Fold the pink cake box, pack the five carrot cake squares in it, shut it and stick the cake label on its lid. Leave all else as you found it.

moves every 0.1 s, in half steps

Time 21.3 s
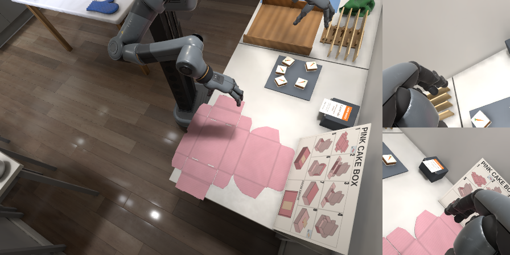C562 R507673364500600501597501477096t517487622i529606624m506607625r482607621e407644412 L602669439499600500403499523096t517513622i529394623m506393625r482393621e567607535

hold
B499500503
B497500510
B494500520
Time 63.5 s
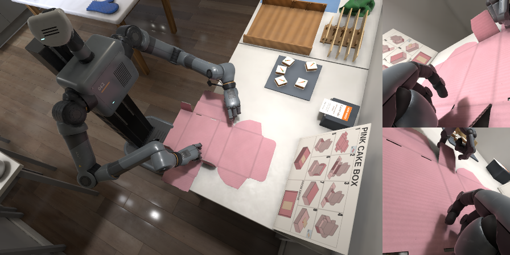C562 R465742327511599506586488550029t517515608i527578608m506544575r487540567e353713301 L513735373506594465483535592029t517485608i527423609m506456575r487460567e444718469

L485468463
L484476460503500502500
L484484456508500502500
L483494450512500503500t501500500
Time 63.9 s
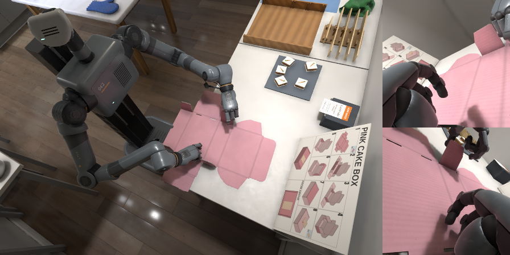C562 R465742327511599506586488550029t517515608i527578608m506544575r487540567e353713301 L509729365505594467483534593029t517485608i527423609m506456575r487460567e447717465

L481502449515500502500
L483514458517500503500
Rt501497501 L488524470515500502500
L492538482
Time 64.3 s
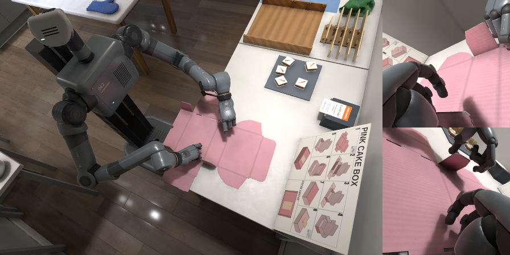C562 R465742327511599506586488550029t517516608i527578608m506544575r487540567e353713301 L505732356504597478483523596029t517485608i527423609m506456575r487460567e450716458

L496548491
L499544495
L501532494
Rt502497501 L502520497
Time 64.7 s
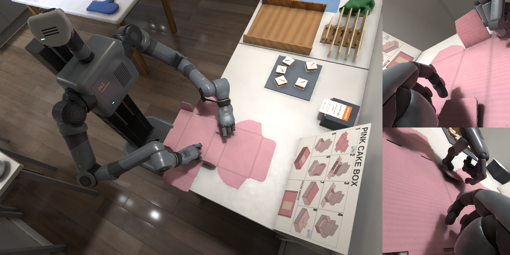C562 R465742327511599506586487550029t517516608i527578608m506544575r487540567e353713301 L505740355504598479483522596029t518485608i527423609m506456575r487460567e448717457

L504502500
L507472509
L512440519
Rt501496501 L519422539t499500500
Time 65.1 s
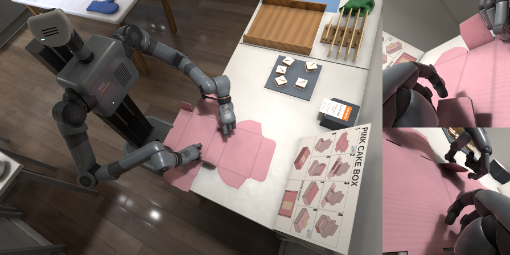C562 R465742327511599507586488550029t518515608i527578608m506544575r487540567e353713301 L506734357504598478483522596029t518485608i527423609m506456575r487460567e450716459

R497510501 L526428550502502501500e521478519
R499478502 L518456517508514502500
R499436502 L505486475513526501500
R499404502502504497500t500500499 L501498454517530498500
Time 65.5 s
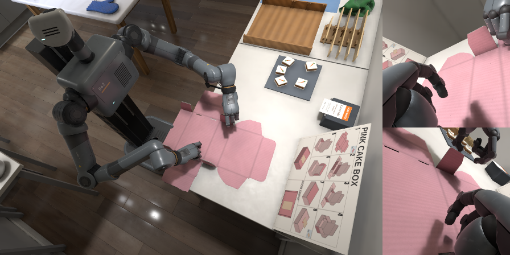C562 R465736327510599507586487550032t518512609i527578608m506544575r487540567e354712299 L509724361502599483492517598029t517485608i527423609m506456575r487460567e456710458

R495402509500514496500t499503499 L500498453517530498500
R490432529501534494500e497514512 L498496452516532500500
R486466547501554491500e487540539 L500498453514532499500
R484486555502564489500e486552555 L500498456514528499500
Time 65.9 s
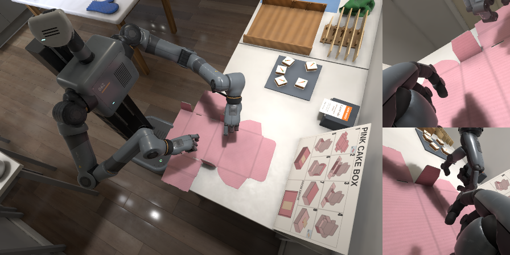C562 R464721332516599504595483528029t518515608i527578608m506544575r487540567e353714302 L509724351500600495516505599029t517485608i527423609m506456575r487460567e464700444

R481488556501564487500e496552562 L500498461513524498500
R481490556501562487500 L500498477508516498500
R484490551502558489500
R490494533501536494500
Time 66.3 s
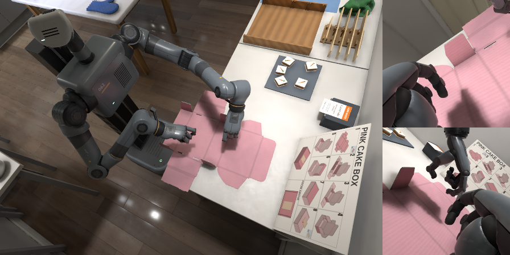C562 R460718343525597496595474482029t517515608i527578608m506544575r487540567e355724315 L509724346500600502528498596029t517485608i527423609m506456575r487460567e467694436

R496498514499512497500
hold
L499500497
hold
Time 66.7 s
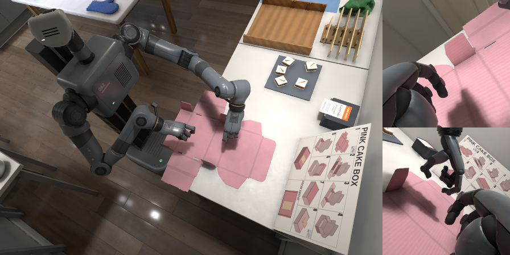C562 R460718344526596495594473477029t517515608i527578608m506544575r487540567e355725317 L509724346500600502528498596029t517485608i527423609m506456575r487460567e466694436

hold
R501500503
R499500502 L499498502
R499500502
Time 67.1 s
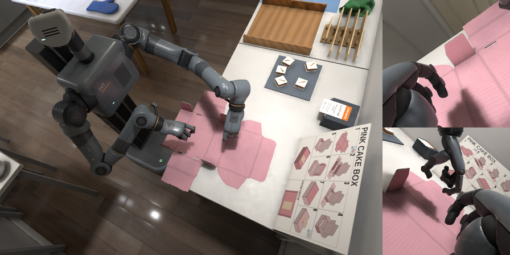C562 R460718345526596495594473477029t517515608i527578608m506544575r487540567e356725317 L509724346500600502527498596029t517485608i527423609m506456575r487460567e466694436

hold
L500500500
hold
B496500500
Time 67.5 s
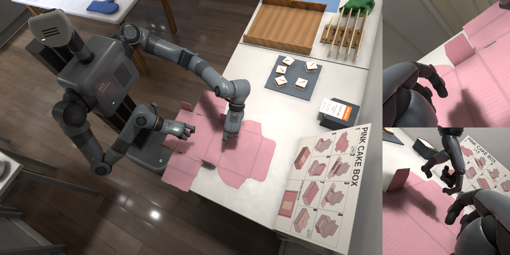C562 R460718345526596495594473477029t517515608i527578608m506544575r487540567e356725317 L509724347500600502527498596029t517485608i527423609m506456575r487460567e466694436

B484500501
B468500503
B455500505
B449500506
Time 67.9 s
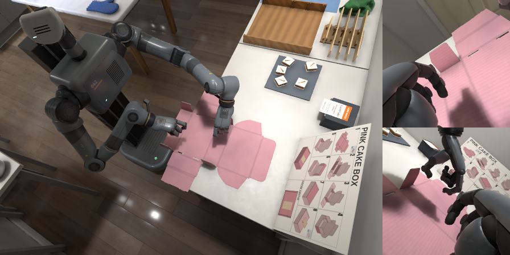C562 R447718353526596495594473478029t517515608i527578608m506544575r487540567e346725323 L496724354500600502527498596029t517485608i527423609m506456575r487460567e456694442

B450500506
B458500505
B472500503
hold
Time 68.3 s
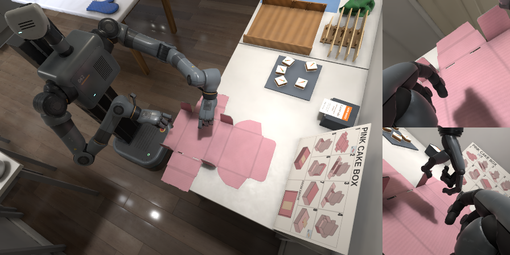C562 R434717361527596495594473479029t517515608i527578608m506544575r487540567e331725331 L483723363501600502525498597029t517485608i527423609m506456575r487460567e439694452

hold
hold
hold
hold
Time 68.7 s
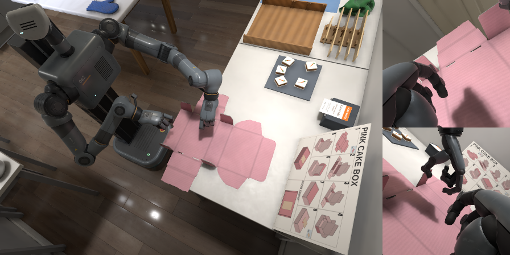C562 R435718361526596495594473479029t517515608i527578608m506544575r487540567e331725331 L484724363500600502525498597029t517485608i527423609m506456575r487460567e439694452

hold
hold
hold
hold
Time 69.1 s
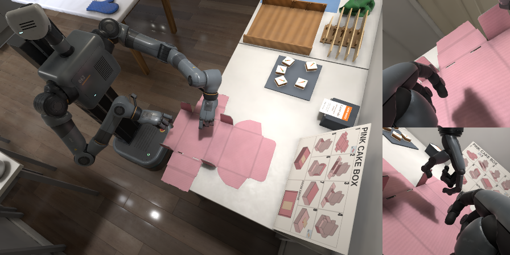C562 R434718361526596495594473479029t517515608i527578608m506544575r487540567e330725331 L483724363500600502526498597029t517485608i527423609m506456575r487460567e439694452

hold
Ri500500501
Rt500498504i500504506m500500505
Rt499491512i501513514m500503523
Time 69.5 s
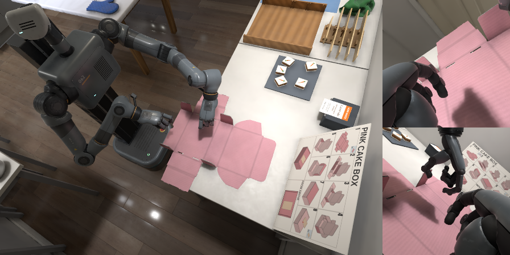C562 R434718361526596495594473479032t517514610i527581613m506544579r487540567e330725331 L483724363500600502526498597029t517485608i527423609m506456575r487460567e439694452

Rt499481514i502522514m500526542
Rt500477509i502520508m500551542
Rt500482502m500558524
Ri501505499m500534506
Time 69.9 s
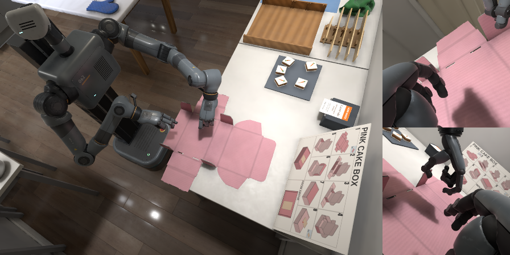C562 R434718361526596495594473479094t517490622i529604624m506597625r487540567e330725331 L483723363500600502526498597029t517485608i527423609m506456575r487460567e439694452

Rm500518499
Rt500498500
hold
Rm500501500
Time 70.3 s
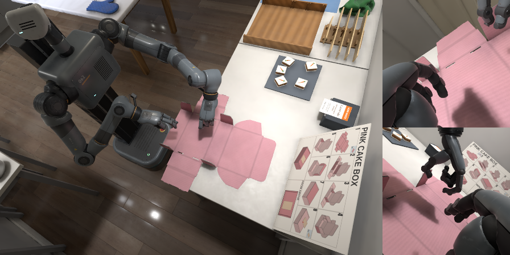C562 R434718361526596495594473479096t516487622i529606624m506607624r487540567e330725331 L483723363500600502526498597029t517485608i527423609m506456575r487460567e439694452

hold
R500518500499500497500t501505502i499495501m500494500 L500520500
R503552499499502495500t500511502i499489501m500488500 L501556503
R504578500498502492500t500511501i499489500m500487500 L500578504500502500500
